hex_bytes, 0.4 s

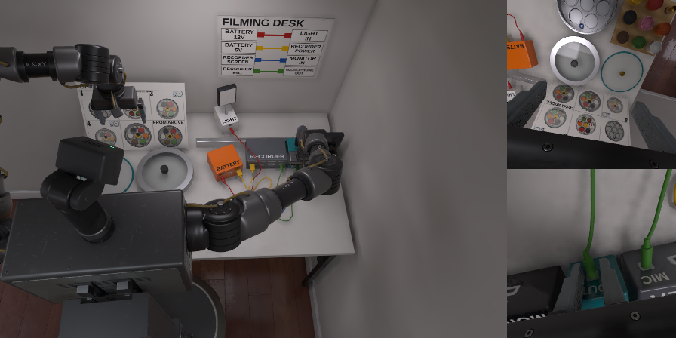R 290 1332 786, -2 98 19, -100 0 -7, 22. L -324 906 673, 0 100 0, -99 0 -11, 110. Base. Camera 1381, 7 87 50, 100 -8 0

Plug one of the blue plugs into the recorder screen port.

8639756327637B361DCDD8008008008008008000007FE8007FD
